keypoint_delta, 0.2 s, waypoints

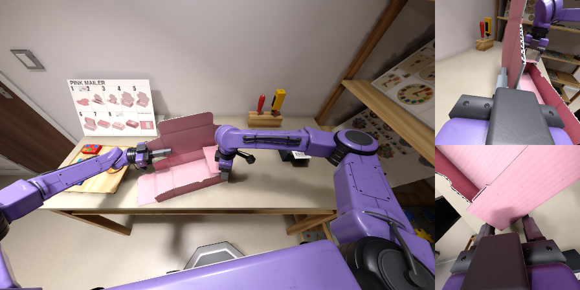R 38 552 322, 1 100 1, 20 -1 98, 59. L -209 491 384, 97 3 23, 23 4 -97, 7. Base. Camera 617, 0 77 64, 100 0 0

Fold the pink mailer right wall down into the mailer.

R499500500500500505498500496 L507503497498500504501501492 B500500500
